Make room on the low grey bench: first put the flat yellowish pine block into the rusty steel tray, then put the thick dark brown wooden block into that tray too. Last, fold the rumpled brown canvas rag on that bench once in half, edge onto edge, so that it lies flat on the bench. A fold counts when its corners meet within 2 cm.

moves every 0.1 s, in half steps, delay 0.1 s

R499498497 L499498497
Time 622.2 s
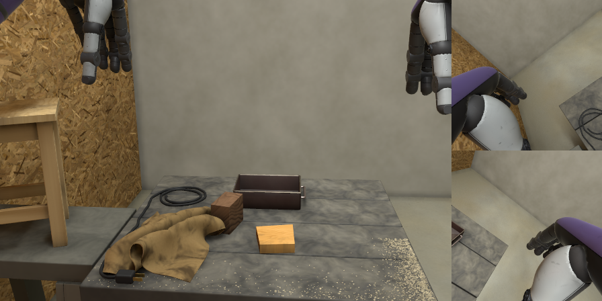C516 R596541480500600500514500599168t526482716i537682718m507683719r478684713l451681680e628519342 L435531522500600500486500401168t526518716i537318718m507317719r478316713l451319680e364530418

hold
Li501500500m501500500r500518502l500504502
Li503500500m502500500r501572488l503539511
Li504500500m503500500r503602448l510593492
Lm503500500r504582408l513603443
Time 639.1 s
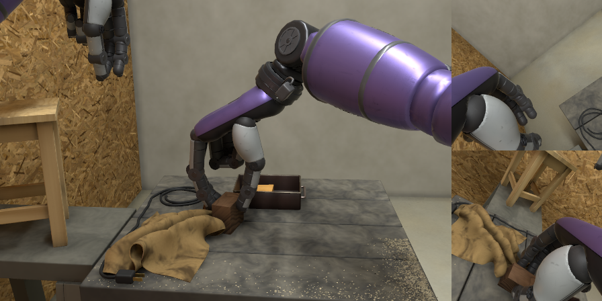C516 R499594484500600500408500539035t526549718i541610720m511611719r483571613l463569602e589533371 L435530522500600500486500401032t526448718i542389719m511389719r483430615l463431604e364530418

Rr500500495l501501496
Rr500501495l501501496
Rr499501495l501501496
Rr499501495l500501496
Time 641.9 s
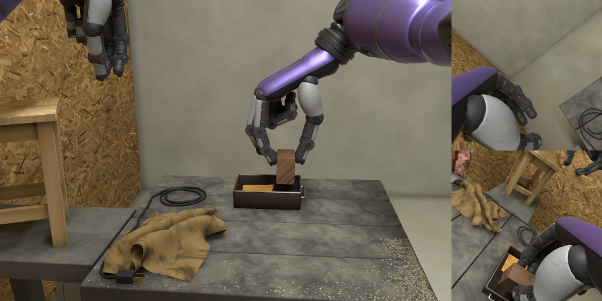C516 R532581517499600499401500513034t525550718i541610720m511611719r482575598l461573589e584506401 L435530522500600500486500401032t526448718i542389719m511389719r483430615l463431604e364530418

R502520496
R502538496
R499544497
R499538497t502517496i499491498m500492497
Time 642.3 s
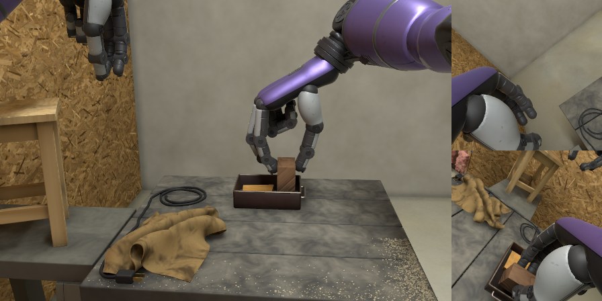C516 R533585517500600500401500514034t525550718i541610720m511611719r482575598l461573589e583508400 L435530522500600500486500401032t526448718i542389719m511389719r483430615l463431604e364530418

R499526497t501505499i500497499m500498499
R499516497t500499500i500501500m500501500
R499506497t500498500i500502500m500502500
Rt500497500i500503500m500503500
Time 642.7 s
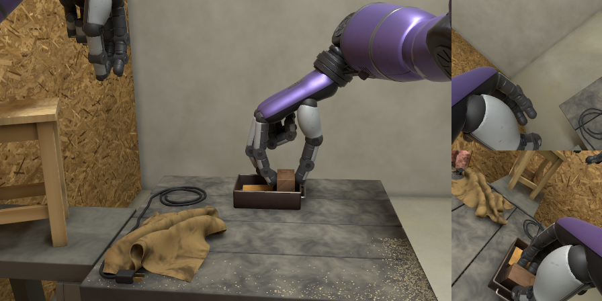C516 R532593517500600499401500514038t526548718i542611720m511612719r482575598l461573589e581509400 L435530522500600500486500401032t526448718i542389719m511389719r483430615l463431604e364530418

Rt500496500i500505500m500504500r500500501l500500501
Rt500493500i500509500m500507500r500500506l500499503
Rt501493500m500506500r500499507l502496509
Rt501496500i500504500r500496512l503494508
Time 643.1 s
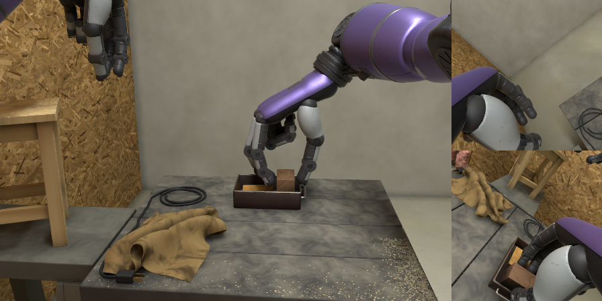C516 R532593517500600500401500514051t525542718i542619720m511619719r482575602l461572591e581510400 L435530522500600500486500401032t526448718i542389719m511389719r483430615l463431604e364530418

Rt501501500r501497509l501498508
Rt500503500r500500503l500501505
Rr500500504l500501505
Rl501500503
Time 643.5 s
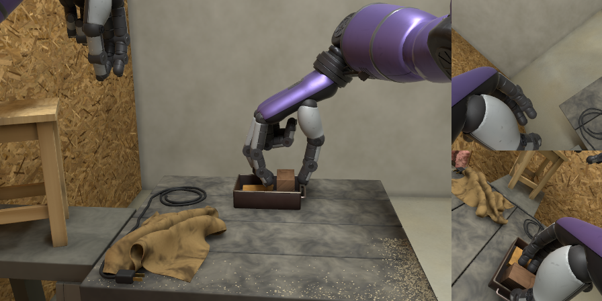C516 R532593517500600500401500514053t526541718i542621720m511621719r483572612l462569601e581510400 L435530522500600500486500401032t526448718i542389719m511389719r483430615l463431604e364530418

R501488498
R499462497r500499501l501499501 Le492492508
R498438495500502500500t500506500i500493500m500495500r500499501 L501498494e481490509
R490436487500506500500 L502498475504502500500e463494504
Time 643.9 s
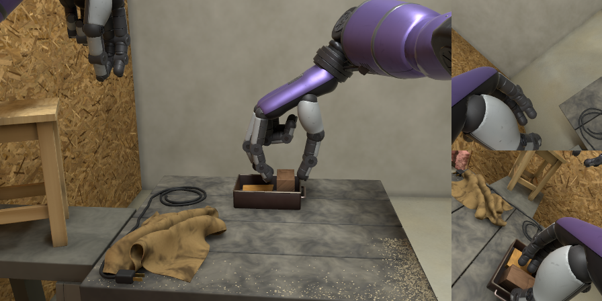C516 R532588516500600500401500514052t526543718i542621720m511621719r483571615l463568604e582509400 L435531522500600500486500401032t526448718i542389719m511389719r483430615l463431604e363530418

R482452475500512500500t500506500i500493500m500495500 L505502452507506499500e441502494
R473474460499518502500t500503499i500497499m500498499 L509510428510510498500e421508486
R467486451499524502500t500508498i499495498m500496498r500500497l501501497 L511512409511512496500e431522468
R462492442498526504500t500502499i500499499m500499499r500500499l500500499 L512514396509514495500e451538451
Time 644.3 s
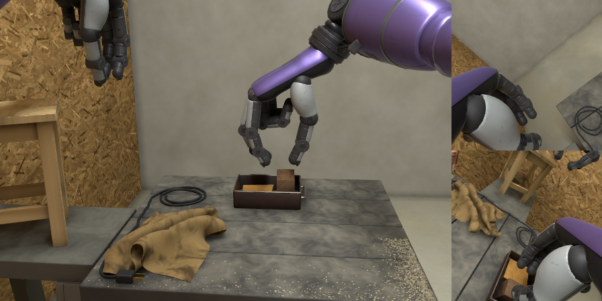C516 R528579510501600501403501525037t526550717i542612719m511615719r483570615l463568604e589513393 L436532511500600507482507402032t526448718i542389719m511389719r483430615l463431604e350530417

R460490441498526504500t500505499i499498500m500497500r500501497l500501497 L514514395509514495500
R459492443498526504500t501508498i499496499m500496499r500500495l501501496 L514516397508514497500
R459494443497526503500t501509498e508528462 L515518400505514498500
R458496441497524503500t499494502i501504501m500502501r500500504l500500503 L513524403503514499500
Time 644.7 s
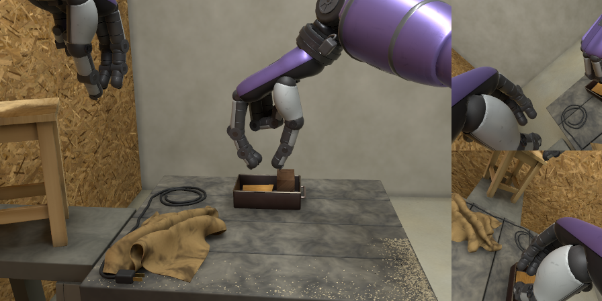C516 R519578499501600501411500546024t527559715i540608718m511610717r483571610l463569600e596523379 L439534489505598518473519406032t526448718i542389719m511389719r483430615l463431604e339540404

R459498439499526502500r500500504l500499503 L514530410503512499500
R454502435499528502500r499500504l500500503 L515540419500510500500
R450504433497528501500r499500502l501500502 L515548428496508500500e498532445
R449508430497528501500 L516556437493508501500e507530449
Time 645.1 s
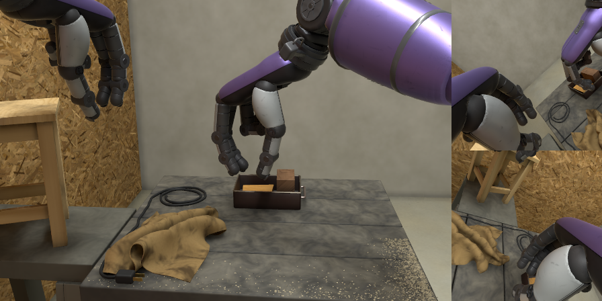C516 R510577485500600501424499565036t526551718i542613719m511613719r483570614l463569603e599530367 L442541471507597522466523409032t526448718i542389719m511389719r483430615l463431604e332547390

R448514428497528501500r500500501 L519564445490506502500e503522458
R445516424498530499500 L520572454488504503500e504516469
R444516424496532498500 L519578460487502505500e507514473
R441520420496532498500 L518582462487502505500e508512475
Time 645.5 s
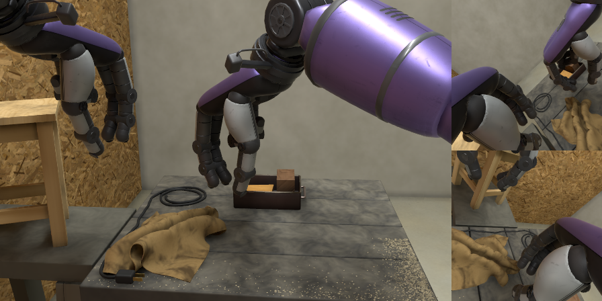C516 R499579470499600502442498582036t526551718i542613719m511613719r482571616l463569604e595540355 L446556460506599516462517409032t526448718i542389719m511389719r483430615l463431604e332553379

R442520421497530497500 L518580464488502503500
R442520421497530497500 L518580464488504503500
R442520423495532496500 L518582464488502503500
R441520420495532496500 L519580465489502504500
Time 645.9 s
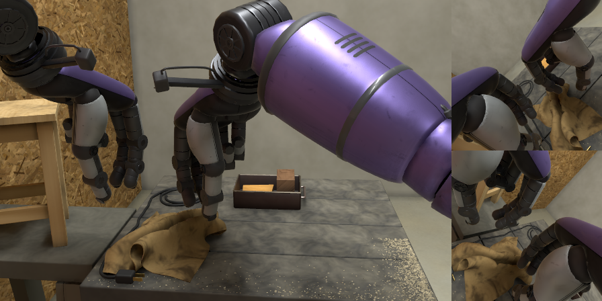C516 R487583454498600502466498594036t526551718i542613719m511613719r482571616l463569604e584551342 L450574452502600506460506408032t526448718i542389719m511389719r483430615l463431604e334556372

R446516427495528496500 L519570467490502502500
R467510455497516497500 L511540479495502502500
R503498503498504495500 L501500503498496504500
R501502498499504497500 L503508497498498506500
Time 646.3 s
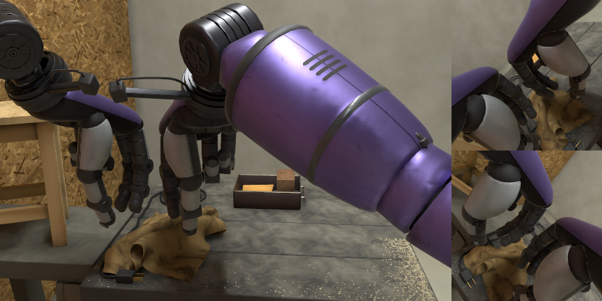C516 R481585446497600502476497597036t526551718i542613719m511613719r482570616l463569604e575557334 L452582448503600502458503409032t526448718i542389719m511389719r483430615l463431604e333557367

L501500498
hold
hold
R495522491500502500500 L489500500
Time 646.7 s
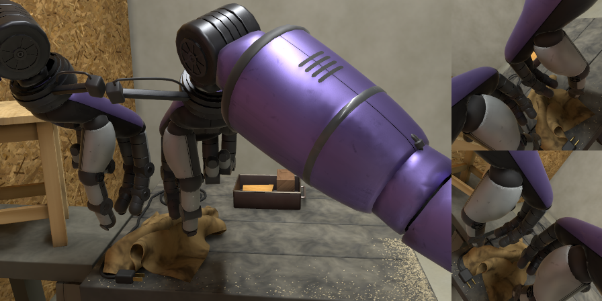C516 R481585446498600502477498597036t526551718i542613719m511613719r482570616l463569604e574557334 L452583448501600502459502409032t526448718i542389719m511389719r483430615l463431604e335557368

R493544486501506498500 L478500499
R490556483501506498500 L473502502497502501500
R491552485503506497500 L476502501
R492546488 L480500502
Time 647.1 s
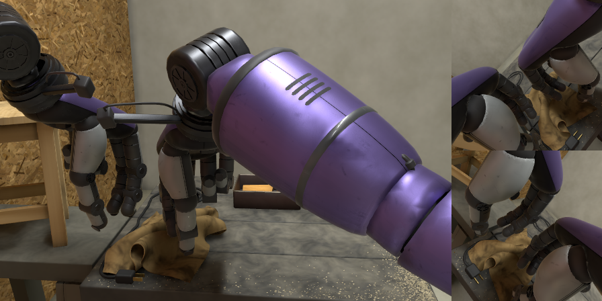C516 R480594444499600502481498598036t526551718i542613719m511613719r482570616l463569604e572559329 L448583448500600501458501409032t526448718i542389719m511389719r483430615l463431604e332557368

R492542488503502499500t500505500i500496500m500497500 L486500498
R493534495t500506500i500495500m500496500
R495530496i500495500m500496500
R496516498500500500500t500505500i500495500m500496500
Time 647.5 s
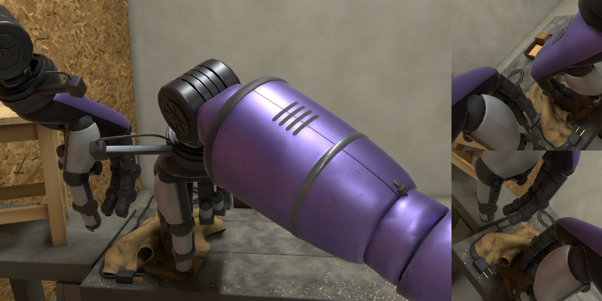C516 R478602443500600503482497598028t525555718i542609719m511610719r482570616l463569604e571560324 L445583449500600500458500409032t526448718i542389719m511389719r483430615l463431604e329556367

Rt501499500i500495500m500496500
Rt502499500i500495500m500496500
Ri500494500m500496500
Ri500494500m500496500
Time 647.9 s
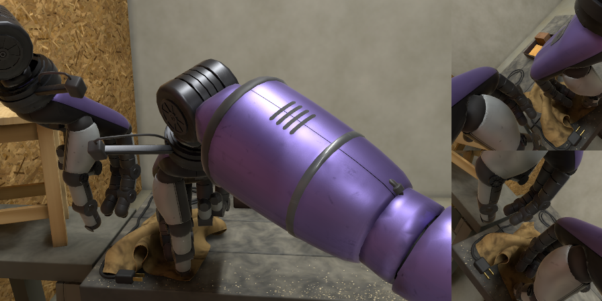C516 R478603443500600502483498598023t525556717i542604720m511605719r482570616l463569604e570560325 L445583448500600500458500409032t526448718i542389719m511389719r483430615l463431604e329556367

Ri500494499m500496500
Ri500494499m500496500
Ri500495500m500496500
Rm500496500
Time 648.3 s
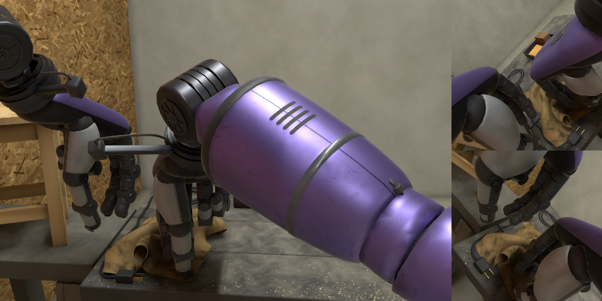C516 R478603443500600502483498598016t525555717i542596719m511600719r482570616l463569604e570560325 L445583448500600500458500409032t526448718i542389719m511389719r483430615l463431604e329556367

Ri500496500m500496500
Ri500495500m500496500
Ri500495500m500495500
Rm500495500
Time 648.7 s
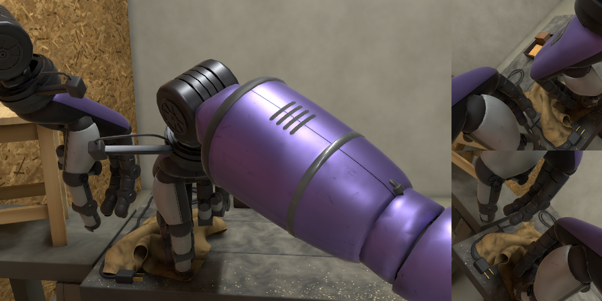C516 R478603443500600502483498598011t525556717i542591720m511595719r482570616l463569604e570560325 L445583448500600500458500409032t526448718i542389719m511389719r483430615l463431604e329556367

Rm500495500
Rt502502500m500499500
Rt502512498i498495498m500497498r500500498l500500498
Rt503522494i497490496m499492495r500500495l501500495
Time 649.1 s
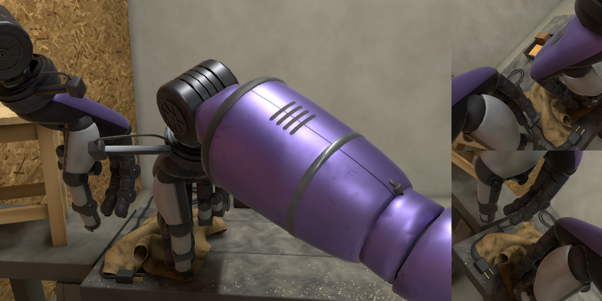C516 R478603443500600502483498598006t525556717i542587719m511590719r482570616l463569604e570560325 L445583448500600500458500409032t526448718i542389719m511389719r483430615l463431604e329556367

R501510498t504529491i496487495m499489494r500500495
R501500498i497491496m499491496r500500495l501501496
R505488498t503519494r500501495l501501496
R519476497t503519494r500501495l501501496
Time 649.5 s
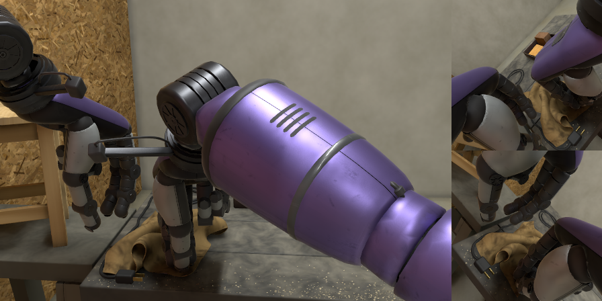C516 R478603443500600502483498598000t526568715i540583718m510584716r483570609l463569598e570560324 L445583448500600500458500409032t526448718i542389719m511389719r483430615l463431604e329556367

R534468497502498501500m500493496r500501495l501501496e533488514 L498498499
R545466497t503519493m500492496r500501495l500501496e544484514
R546468498r499501495l500501496
R529480497498498499500i498493496m499494496r499501496l500501496
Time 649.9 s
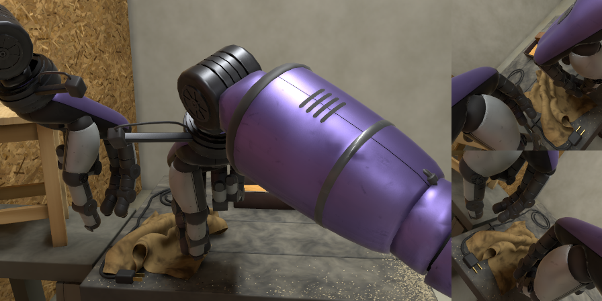C516 R486596442499600504482496598000t526569715i540584718m511584716r483571603l463571593e577558324 L445583449500600500458500409032t526448718i542389719m511389719r483430615l463431604e329556367

R512494498i498494496m499494496r499502497l500501497
Rr500502498l500502498
Rt502513496i498495498m499496498r500502496l500501497
Rt502508497i499498499m499499499l499501498
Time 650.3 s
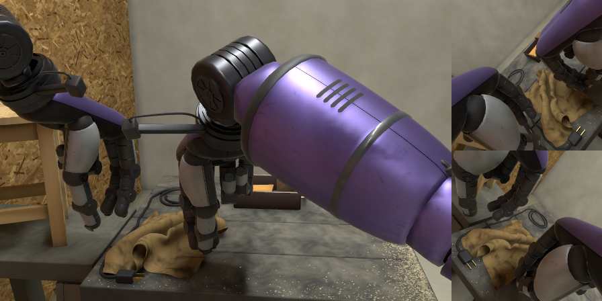C516 R489595442500600503481497598000t526570714i540586718m511585716r483573599l462573589e580557324 L445583449500600500458500409032t526448718i542389719m511389719r483430615l463431604e329556367

R494500499500506500500t502500499i501505500m499506501r500499502l500499501
R487502501500510500500t501487502i502514502m500519503r501497511l501496509
R482502501500512500500t500478503i502525502m501528504l502495515
R482502501501514498500t499480503i500517501m501521502r500499514
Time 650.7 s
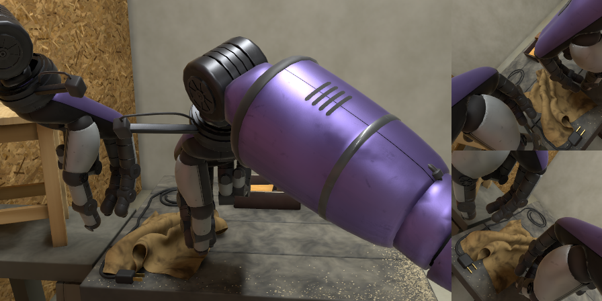C516 R487595443499600503486497599008t527563715i542597719m510599719r484571604l461570594e577558324 L445583449500600500458500409032t526448718i542389719m511389719r483430615l463431604e329556367

R482502501501512498500i500514500m500511500
R483502499501512498500l500500503
R484500502501512498500m500501500l501500502
R484502502500512500500t500501500r499500501l501500501
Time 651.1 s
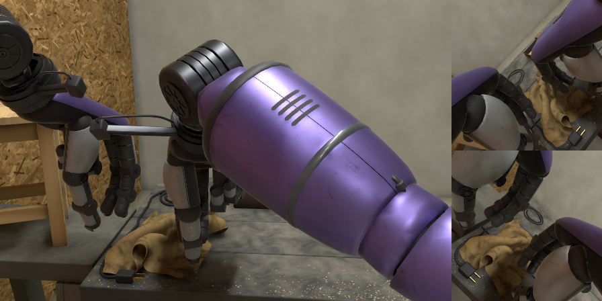C516 R484596443500600503496497600041t526548717i542615720m510616719r483570615l462568604e569561324 L445583449500600500458500409032t526448718i542389719m511389719r483430615l463431604e329556367

R482504501500512500500i499500500
R485504500499512497500
R485506500501510498500e478500521
R487512501501508498500e495496526
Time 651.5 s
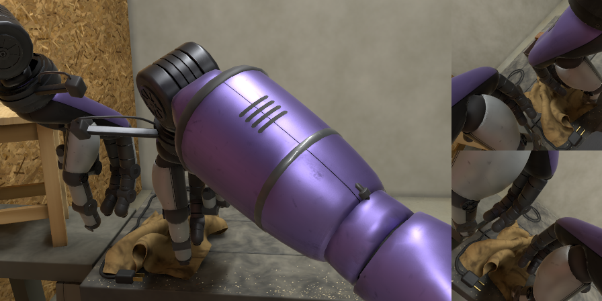C516 R481597444500600503505497600040t526549717i541615720m511616720r482570616l463568604e561563324 L445583449500600500458500409032t526448718i542389719m511389719r483430615l463431604e329556367

R489520500500506500500e504494526
R492522499500506500500t500503501i500495500m500495500e506494522
R496524498500504500500m500494500e503496514
R496526498500502500500t500504500i500494500m500494500e498500506
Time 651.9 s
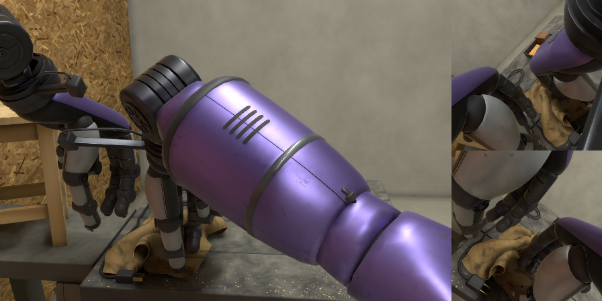C516 R479601444501600503511497599038t526550718i541614720m511614720r482570616l463568604e561562327 L445583449500600500458500409032t526448718i542389719m511389719r483430615l463431604e329556367

R496518498t500506500i500494500m500494500
Rt501501500i500494500m500494500
Ri500494500m500494500
R501514498504502500500i500494500m500494500
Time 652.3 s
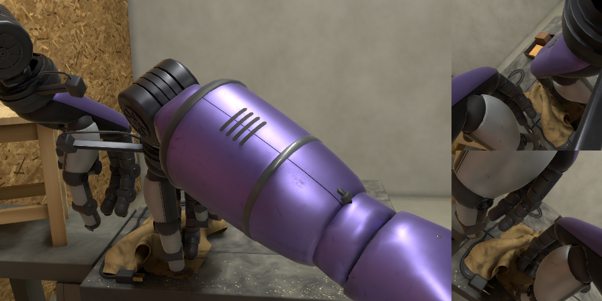C516 R478603444501600502512498599026t524552718i541605720m511605720r482570616l463568604e560562327 L445583449500600500458500409032t526448718i542389719m511389719r483430615l463431604e329556367

R502514496i500494500m500494500
Ri500494500m500494500
R501514498505500498500i500494499m500494499
Ri500493499m500494499
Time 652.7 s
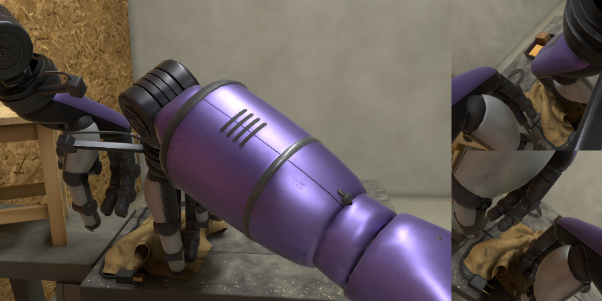C516 R478603444500600502513498599019t524552718i541598720m511597720r482570616l463568604e560562327 L445583449500600500458500409032t526448718i542389719m511389719r483430615l463431604e329556367

Ri500494500m500495500
Ri500496500m500496500
Ri500495500m500495500
R502514496507500499500t502508499i499497499m500498499r500500499
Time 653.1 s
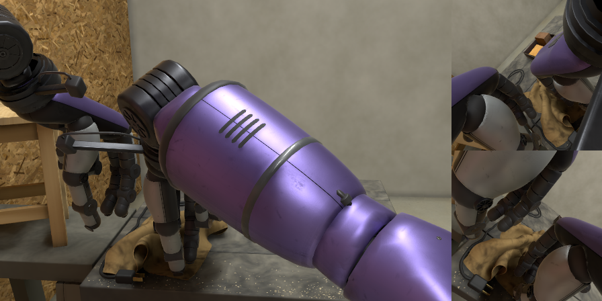C516 R478603444501600502513498599012t524552718i541591719m511591719r482570616l463568604e560562327 L445583449500600500458500409032t526448718i542389719m511389719r483430615l463431604e329556367

Rt503520496i498493497m500494497r500501496l501501496
Rt504530492i497489495m499490494r500500495
Rt504527492i498490496m499489495r500500495l501501495
Rt503519494i498491497r500500495l501501496
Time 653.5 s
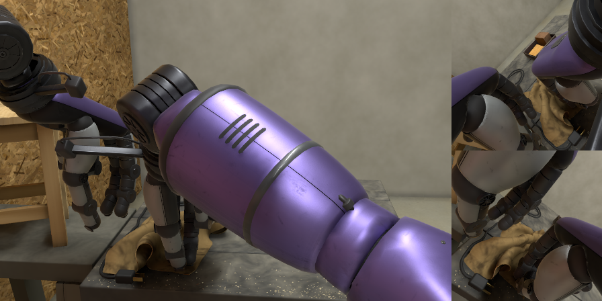C516 R478603444501600504513496599000t526567715i540584717m511584716r483571612l463569601e560562326 L445583449500600500458500409032t526448718i542389719m511389719r483430615l463431604e329556367

Rr500501495l501501496
Rt503519494i497490497m499492496r500501495l501501496
R500510500504500500500t503520493m499491496r500501495l500501496
Rr500501495l500501496
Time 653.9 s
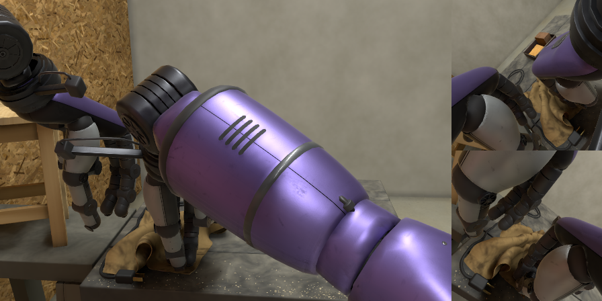C516 R478603444501600505513495599000t526568715i540583718m510583716r483571605l463571595e561562325 L445583449500600500458500409032t526448718i542389719m511389719r483430615l463431604e329556367

R501510498t503521493r499501495l500501496
Rr499502496l500501496
Rl500501497
Rr500503498
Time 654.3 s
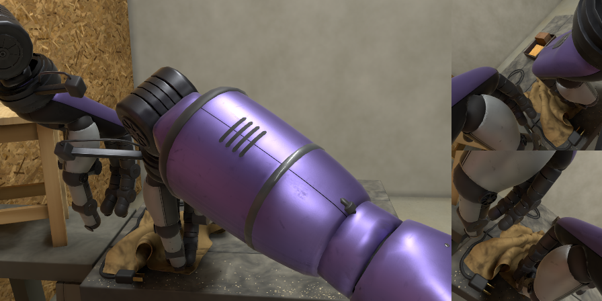C516 R478603444501600506513494599000t526568715i540583718m510582717r483573599l462572590e561562325 L445583449500600500458500409032t526448718i542389719m511389719r483430615l463431604e329556367

R501508498t503520494m499493496l500501500
R502496501t502511496i500501499m500502498r500500503l501499503
R501484503t501494500i502517501m501516501r500498506l502497510
R500476504t500482502i504530503m501526504r500496513l501498509
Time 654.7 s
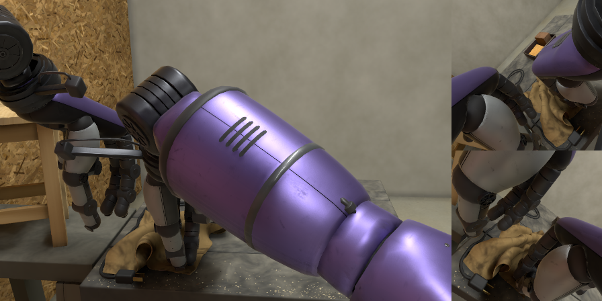C516 R478602444501600506513494599000t526569715i541586718m510585716r483574600l462572591e561562325 L445583449500600500458500409032t526448718i542389719m511389719r483430615l463431604e329556367

R498474504t500479503i503524501m500520502r500498508l500498505
R500484504496500498500t500487502i499515500m500516501l500499503
R500494504r500500504l500500503
R502496505496500500500l501500503
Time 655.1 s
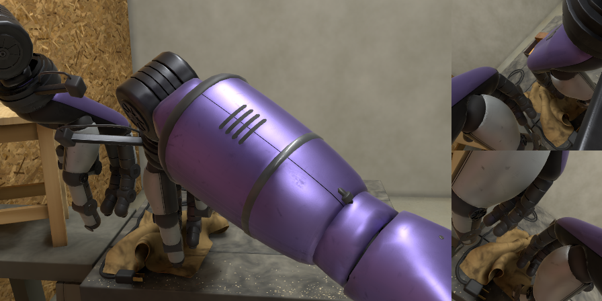C516 R478598445501600505513495599037t526549717i542614719m511612719r483571610l462569600e560562327 L445583449500600500458500409032t526448718i542389719m511389719r483430615l463431604e329556367

R501496503r500500504l501500503
R500496504497498501500m500501500r500500503
R502496505496500498500l501499502
R504496506496500498500
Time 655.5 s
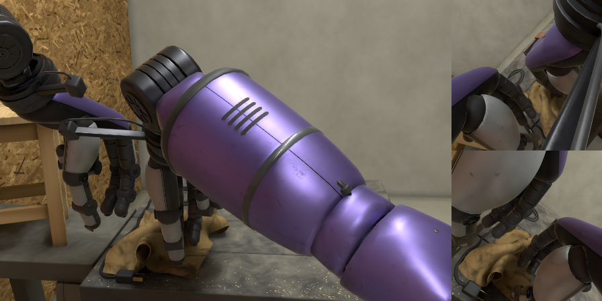C516 R479598446501600503512497599040t527549718i541615720m511615719r483571615l462569603e559562329 L445583449500600500458500409032t526448718i542389719m511389719r483430615l463431604e329556367

R500496504497500501500
R501504503e503496519
R501510503498500499500e503496514
R500522500e501498507
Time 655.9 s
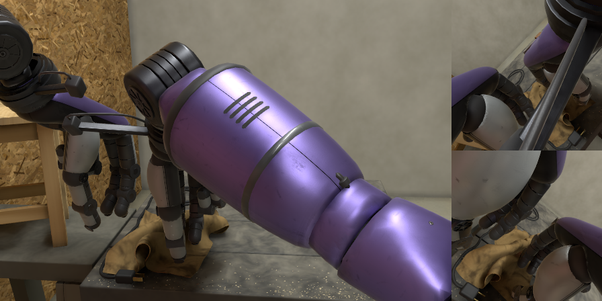C516 R479598447501600500512500599040t527549718i541615720m511615719r483571616l463568604e559562331 L445583449500600500458500409032t526448718i542389719m511389719r483430615l463431604e329556367

R498526499t500504500i500495500m500496500
R501526498t500505500m500495500
R501516498i500494500m500495500
R501512498t500504500i500501500m500495500
